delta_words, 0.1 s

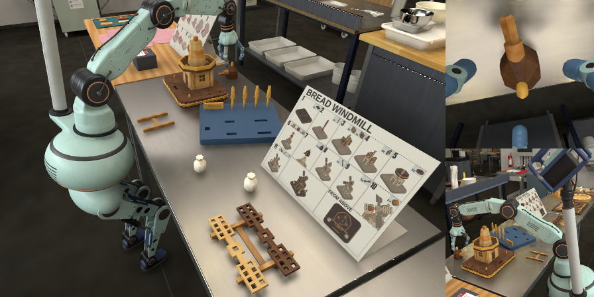R 36 592 1488, 10 99 6, 28 -9 96, 94, tips 0 -55 147, 47 27 147, -48 28 147. Base. Camera 690, 0 61 79, 100 0 0

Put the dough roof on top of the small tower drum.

R right 10 down 17 away 6 cw 1 open 1t500499500i501500500m500500500 B500500500
